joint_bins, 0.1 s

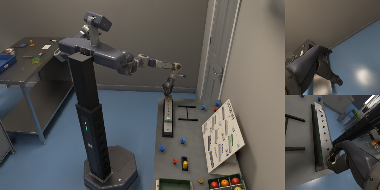R joints -9 74 98 45 -103 -104 148, 463 -344 932, 0 1 -100, -99 11 0, 27, tips 14 26 124, 24 68 125, 6 68 125, -10 42 56, -22 42 51. L joints 85 76 -60 109 56 -98 43, 426 449 1184, 0 0 -100, -82 -57 0, 96, tips 15 12 123, 21 -106 124, 4 -106 125, -13 -107 122, -28 -104 102. Torso joints 690. Base. Camera -975 -1103 2023, 67 48 -56, 57 -82 -2

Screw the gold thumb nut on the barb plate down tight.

109 124 126 147 120 146 87 83 128 128 128 128 129 128 128 128 128 128 126 129 129 127 131 128 128 128 128 128 128 128 255 128 128 128 128 128 128 128 128 128 128 128 128 128 128 128 128 128 128 128
